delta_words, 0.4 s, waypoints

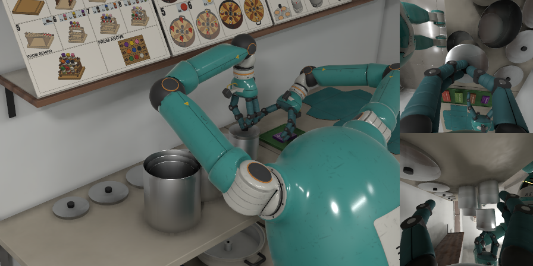R 246 989 1891, -60 57 -55, 68 0 -74, 119, tips 0 -69 146, 12 67 147, -12 67 147. L 142 864 1685, 5 100 -5, -68 7 73, 0, tips 0 9 142, 12 -6 144, -12 -12 146. Base. Camera 1110, 1 47 88, 100 -1 0

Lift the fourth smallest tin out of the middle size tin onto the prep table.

R right 0 close 1t500501500i500500500m500499500 L left 23 down 9 away 89 tipaway 0 close 1t500481488i500515492m500519491 B500500500
